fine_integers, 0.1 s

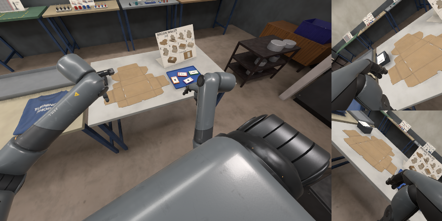R 391 -369 1000, 0 0 -100, 100 0 0, 96, tips 17 -13 122, 29 106 123, 6 107 125, -18 107 121. L 604 35 1080, 0 0 -100, -100 0 0, 96, tips 17 13 122, 29 -106 123, 6 -107 125, -18 -107 121. Base. Head -30 55. Camera 111 -36 1479, 49 -28 -82, -50 -87 0
39147,-36912,100007,22205,22208,1,9600,1683,-1273,12192,2906,10599,12348,560,10702,12461,-1797,10681,12107,60403,3481,107967,-22210,22205,-23,9600,1687,1264,12196,2906,-10597,12349,560,-10689,12460,-1799,-10703,12099,0,0,0,-5241,9659

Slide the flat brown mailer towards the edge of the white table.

39226,-36907,99943,22212,22221,-11,9600,1682,-1266,12195,2905,10594,12351,560,10697,12462,-1797,10676,12109,60525,3499,107892,-22220,22211,5,9600,1686,1264,12196,2906,-10597,12349,560,-10689,12460,-1799,-10704,12098,5581,-92,-367,-5240,9658
